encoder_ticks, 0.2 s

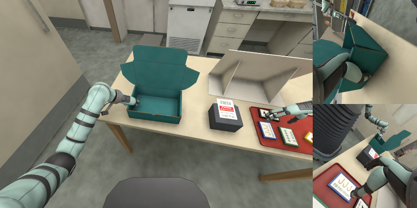R joints 13 79 -2 73 150 -109 -57, 397 -526 882, 0 1 -100, 20 98 1, 72, tips 13 -3 104, 18 82 105, 3 82 105. L joints 33 22 -12 96 80 -92 -44, 536 125 807, 41 0 -91, 0 100 0, 4, tips 11 -32 103, 18 -47 104, 3 -50 104. Torso joints 219. Base. Head 0 45. Camera 154 -4 1333, 59 0 -81, 0 -100 0
2199,2943,2031,2879,3759,812,1402,72,13,-3,104,18,82,105,3,82,105,2422,2297,1910,3143,2961,1005,1545,4,11,-32,103,18,-47,104,3,-50,104,219,0,0,2048,2047,2557

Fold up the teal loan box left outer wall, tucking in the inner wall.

2198,2943,2031,2879,3759,813,1402,72,13,-3,104,18,81,106,3,82,105,2422,2297,1910,3144,2961,1005,1545,0,17,-56,91,17,-34,98,4,-41,100,219,0,-11,2056,2047,2557
